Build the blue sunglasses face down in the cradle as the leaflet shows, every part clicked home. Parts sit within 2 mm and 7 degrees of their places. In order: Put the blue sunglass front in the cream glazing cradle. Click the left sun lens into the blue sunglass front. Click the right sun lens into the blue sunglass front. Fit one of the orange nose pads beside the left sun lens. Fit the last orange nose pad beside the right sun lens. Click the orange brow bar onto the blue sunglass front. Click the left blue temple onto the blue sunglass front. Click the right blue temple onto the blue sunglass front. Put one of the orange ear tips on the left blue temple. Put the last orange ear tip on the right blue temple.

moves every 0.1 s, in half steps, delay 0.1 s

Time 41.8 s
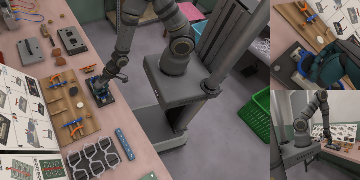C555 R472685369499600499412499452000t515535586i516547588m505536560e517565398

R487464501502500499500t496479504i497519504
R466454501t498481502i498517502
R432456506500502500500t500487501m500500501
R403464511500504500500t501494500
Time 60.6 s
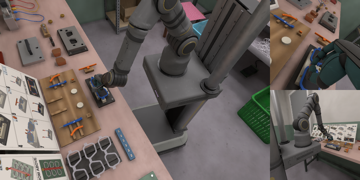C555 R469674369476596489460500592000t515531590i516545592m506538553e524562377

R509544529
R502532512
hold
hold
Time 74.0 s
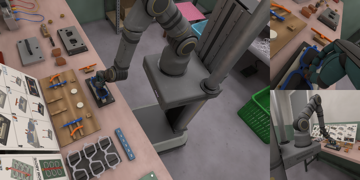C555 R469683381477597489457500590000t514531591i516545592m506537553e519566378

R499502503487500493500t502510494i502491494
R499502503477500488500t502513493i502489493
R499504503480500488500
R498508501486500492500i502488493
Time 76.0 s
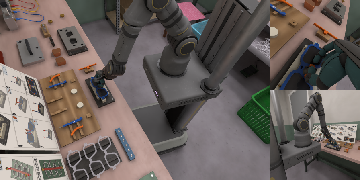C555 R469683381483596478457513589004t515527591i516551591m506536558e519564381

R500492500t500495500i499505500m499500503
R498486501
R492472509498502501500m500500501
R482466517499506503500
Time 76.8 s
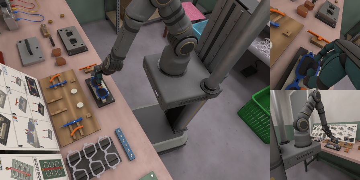C555 R466678384478595479463512592011t515522591i515556591m505536562e523561383

R486494528495546519500
R489496525494546517500
R488496523493546516500
R489496522493548513500
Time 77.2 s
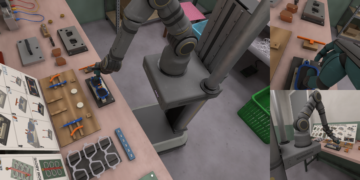C555 R463676388463592484485512598011t515522591i515557591m505536562e521562383

R489498522492548511500
R490498519493550508500
R490498519492550507500
R490498519493550504500
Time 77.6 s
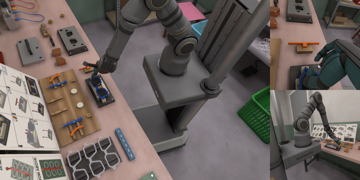C555 R461676392453588492514516598011t515522591i515557591m505536562e519564383

R488498520494550501500
R487498519495548498500
R487498519495548496500
R487498519496548493500
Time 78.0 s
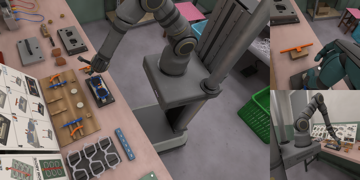C555 R460675395451587501536519591011t515522591i515557591m505536562e516566384

R486498520497550490500
R486498520498548488500
R486498520500548484500
R484498520502548483500
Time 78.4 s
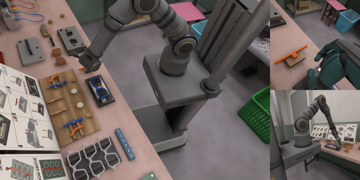C555 R458675399458590513562518576011t515522591i515557591m505536562e512570386

R483500523504548482500
R481500527504546482500
R480502530505546481500
R480506530505544481500
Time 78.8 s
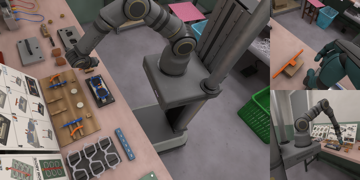C555 R455675403472593524581510557011t515522591i515557591m505536562e506577388

R481516531506536485500e459568521
R483524528505526488500e470560519
R489522522e478542514
Re491522508
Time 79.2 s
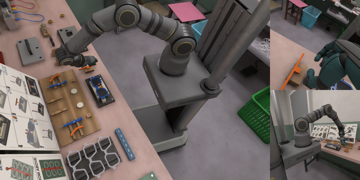C555 R453678408485594531591501541011t515522591i515557591m505536562e499587390

hold
hold
hold
R497514504e494512510
R496528509e489524518
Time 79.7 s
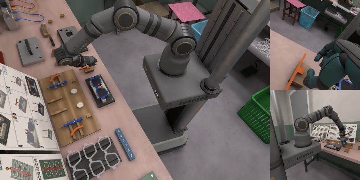C555 R453679409487594531592500539011t515522591i515557591m505536562e498590391

R493540513
R494542515
R494538515
R497532511
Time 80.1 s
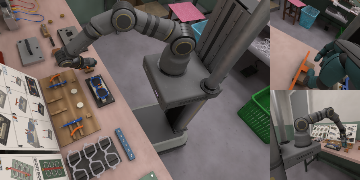C555 R452684410487594531592500539011t515522591i515557591m505536562e496594394

R496522509
R498516505
hold
hold
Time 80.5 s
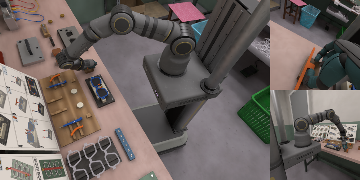C555 R451688412487594531592500539011t515522591i515557591m505536562e495597394

hold
hold
Rt500505500i500495500
hold
hold
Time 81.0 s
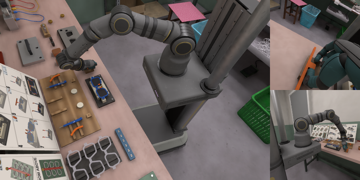C555 R451689412487594531592500540008t515524591i515554592m505536562e495598394

Ri501495500
Ri501495500
Rt500496500i501495500
Ri500497500
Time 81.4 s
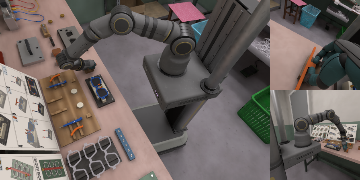C555 R451689412487594531592500540003t515527591i515550592m505536562e495598394

Rt500501499i500499499
Rt500505498i500497498m500500498
Rt500506498m500500497
Rt500502499i500499499
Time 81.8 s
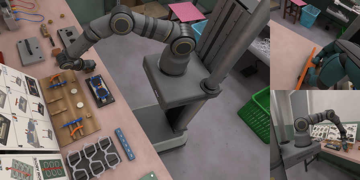C555 R451689412487594531592500540003t515526590i515548591m505536561e495598394

Rt500503500i500497499m500500497
hold
Rt500503499m500500497
Ri501496498
Rt500504499
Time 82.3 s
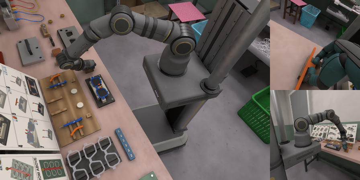C555 R451689412487594531592500540002t515527590i515548592m505536556e495598394

Rm500501498
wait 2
R500484500
R501466497500496500500i500495498m500500499
R504446491500482500500t501505498
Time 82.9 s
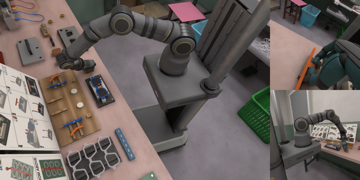C555 R451689412487594531592500540002t515527590i516547592m505537554e495597394

R509438483502468499500i501495498
R513440474503456501500
R515448469502452499500i501495497m500501499
R517458465502450499500t500506497
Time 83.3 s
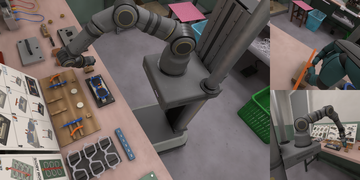C555 R452680410482594530586500552002t515527591i516547592m505537554e499588393

R518468462502450499500i501494497
R520478461502448499500t500507497
R520484461502448499500
R518488462502448499500i501493496
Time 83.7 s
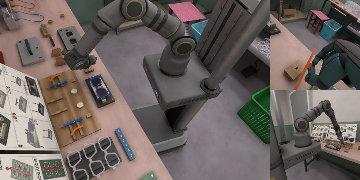C555 R454675405476594525571499571003t515527591i516547592m505538553e504578390

R516492463500450500500
R515494466500450500500
R515496466500450500500
R515498466502450499500
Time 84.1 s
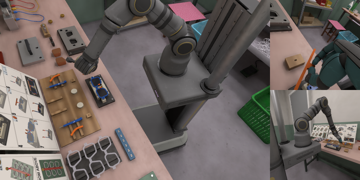C555 R457673398469594517545499589003t515527591i515547592m505538553e509572388

R517500465502448499500
R516500463502448499500
R516500463500448500500
R518502462500450500500
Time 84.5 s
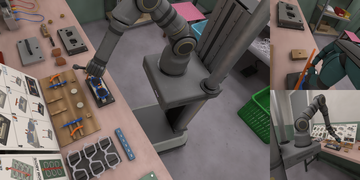C555 R459673393466593510522498597003t515527591i515547592m505538553e514568386

R519502460500450500500
R519504457500450500500
R522508453500448500500
R521518452502448499500
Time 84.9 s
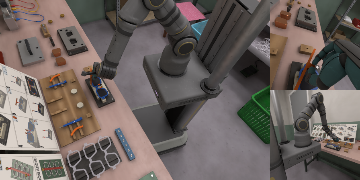C555 R462673385464593499491497600003t515527591i515547592m505538553e518565384

R521530452502450499500
R516540463500462500500
R510544476500476500500
R506534490
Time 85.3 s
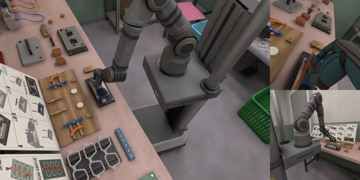C555 R465677378466594491465496594003t515527591i515547592m505538553e518565382

R501520497500494500500
R500506500
hold
hold
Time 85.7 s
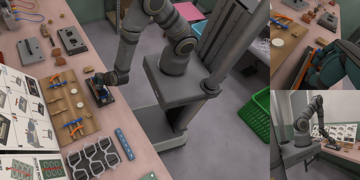C555 R466681376466594489460496592003t515527591i515547592m505538553e516567380

hold
R499500503492496507500
R497502504484494512500
R500506504484494512500
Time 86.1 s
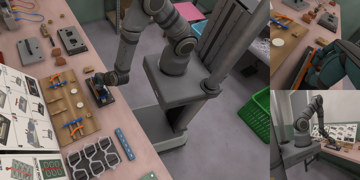C555 R466681376466593489460497591003t514527591i515547592m505538553e516567380

R500508504
R501506502
hold
Rt501506497i501496498
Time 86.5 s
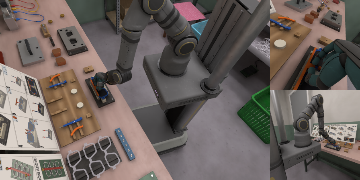C555 R466682376462590481457501590003t514526591i515547592m505538553e516567381

Rt501504498i501497499m500499501
Rm500499502
Ri500497498
Rm500500502
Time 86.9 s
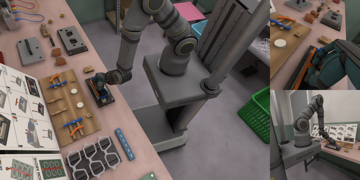C555 R466682376462590481457501590003t515527591i516547592m505537554e516567381

R498500501496498497500
R498500501494498497500
R497500504494498497500
R499502503
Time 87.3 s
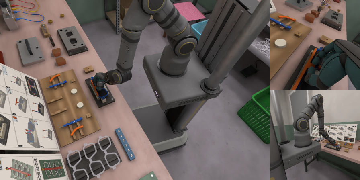C555 R466682376462590479457503590003t515527591i515547592m505537555e516567382

R498504501
R498504501
hold
hold
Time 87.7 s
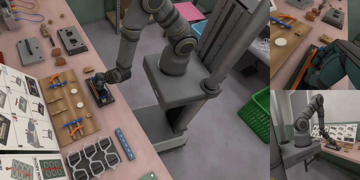C555 R466683376463590477456505590003t515527591i515547592m505537555e516567382

hold
Rt500506497i501495497m500500501
Rt500509496i501492496m500500499
R500502500
R500506500i502492496m500500498
R500508500t501510495
R500512500t501511494i502490494
R498514501t500513493i501489493m500501499
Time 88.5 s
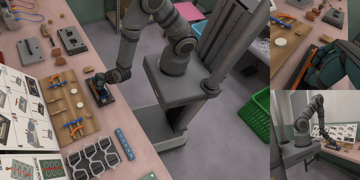C555 R466683376463590477456504590003t516527591i517547592m505537554e515567382

R498516501t500515493i501487493
R498516501t500516492i501486492
Rt501518491i502485490
R500516500i503484489
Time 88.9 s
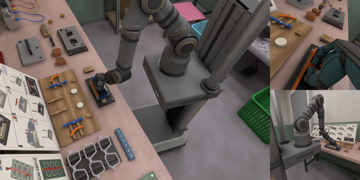C555 R466683376463590477456504590003t516526590i516547592m505538553e515567382

Rt501519491
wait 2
R500506500
R500498500
R501496502499500498500
R502496503
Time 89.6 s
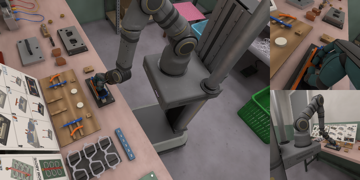C555 R466683376463590477456505590003t516526590i516547592m505538553e515567382

hold
R501498502
hold
hold
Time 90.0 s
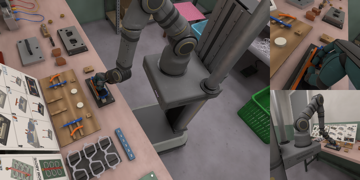C555 R466683377464590477456505590003t516527591i516547593m505538553e516567383

Rt501510495i502491494
Rt500499500i500499500
Ri500501500
Rt499498500i498502500
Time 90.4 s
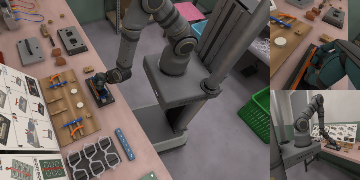C555 R466683377463590477456505590003t516527591i518547592m505538553e516567383

Rt500497500i499503500
Rt499495500i498507500m500499502
Ri498507499m500499505
Rt499499499i499505499m500498506
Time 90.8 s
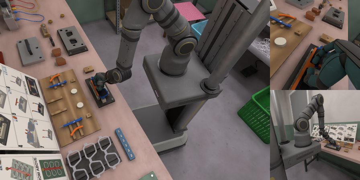C555 R466683377463590477456505590007t516524591i516550593m505538553e516567383

Rm500499506
Rm500500505
hold
hold
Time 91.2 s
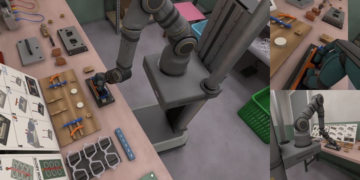C555 R466683377463590477456505590010t515523590i515555592m505536560e516567383

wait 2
R501494502t500498500i500502500
R499484498
R492468486
R483458470
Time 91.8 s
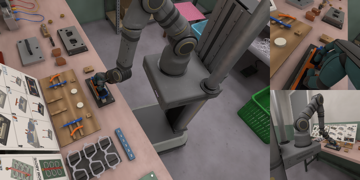C555 R466682377463590477456505590012t515522590i515557592m505537562e516566383

R474462453
R468474442
R472486454
hold
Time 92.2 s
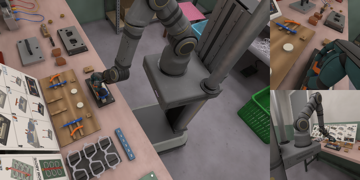C555 R463676371463590477456505590013t515521590i515557592m505537562e520564382

hold
hold
hold
hold
Rt500498504i499504505m500500504
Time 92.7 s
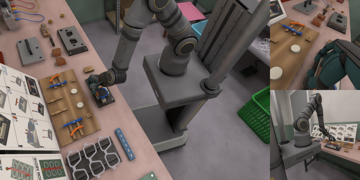C555 R461676367464590477456505590013t515521590i515557592m505537562e519564381

Rt500490511i500513512m499503519
Rt501477514i501524513m499523537
Rt499474509i505526507m500544538
Rt499479502i505515501m501548523
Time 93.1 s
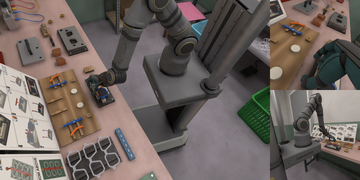C555 R461676367463590477456505590042t515506603i515577605m504546591e519564381

Rt498489499i505508499m501531506
Rt499494499i502502499m501516500
hold
hold
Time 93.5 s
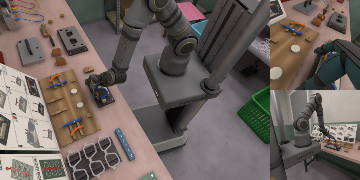C555 R461676367463590477456505590080t513490603i520586605m505587605e519564381

R486496476504500495500t500507501i500499500m500497500
R470494450508500491500t500513501i500494500m500490500
R450490420514498485500t500515501i501491500m500489500
R440488401519498478500t499513500m500489500
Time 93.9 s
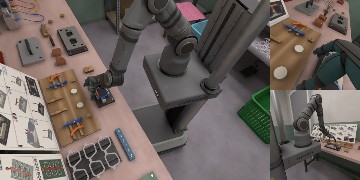C555 R458675363466592479456504590070t513499605i519581606m505583606e518565380

R434486388523496471500t499512500i500492499m500488500
R433486384525496467500t500514500i500491500m500488500
R433488384527496466500t500514500i500490500m500488500
R433490386525496467500t500512500i500489500m500488500
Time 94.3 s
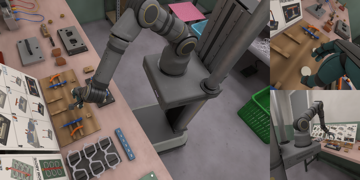C555 R448673346480598491455499589042t513514605i520570606m505569606e511574374

R440496394521496472500t500503500i500488500m500488500
R446502409516498480500t500503500i500494500m500494500
R460514433509498488500t500502500i500494500m500496500
R470524455505498493500t501511497i499494498m500495498
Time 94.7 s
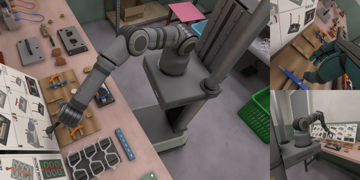C555 R440673330496600503453495588024t513521605i520559606m505557606e505594362

R482520476t500501500i500497500m500498500
R490512490t500499500i500499500
hold
hold
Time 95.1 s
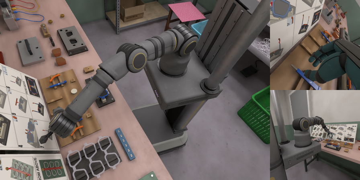C555 R437676326498600505452495588018t513524604i520555605m505555605e505607356

hold
hold
R499514503
R499530503
R499544503
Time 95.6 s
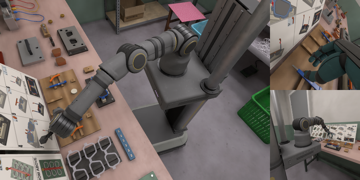C555 R437677326498600504452495588019t513523604i520555605m505555606e505608356

R499546503
R499542503
R499534503
R499524503
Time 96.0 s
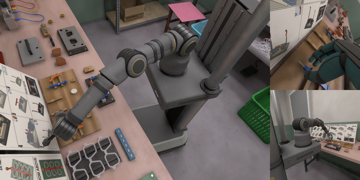C555 R437684326498600505452495588019t513523604i520555605m505555606e505613355

R499516503
hold
hold
hold
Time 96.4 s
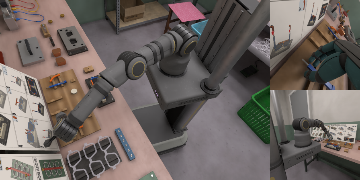C555 R437687326498600504452495588019t513523604i520555605m505555606e505616354

R499500503
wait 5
R499498503
hold
hold
hold
Rt500502500i500497500m500496500
Rt500504500i500495500m500494500
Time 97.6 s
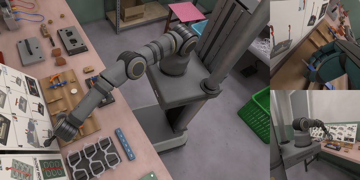C555 R436687326498600504452495588019t513523604i520555605m505555606e505616355

R501500502t500504500i500495500m500494500
Rt500504500i500494500m500494499
Rt500504500i500494499m500494499
Rt500504500i500494500m500494500
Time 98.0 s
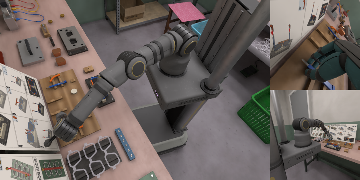C555 R437687326498600504452495588008t513528604i520549606m505548605e505615355

Rt500499500m500499500
Rt500504499i499499500m500499499
Rt501509497i499498498m499497497
Rt501513496i499496497m499496497
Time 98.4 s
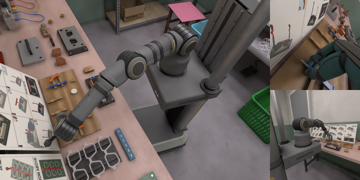C555 R437687326498600504452495588005t513527605i520546606m506546605e505615355

Rt501511497
Ri499494498m500495498
hold
Rt501508497i499495498
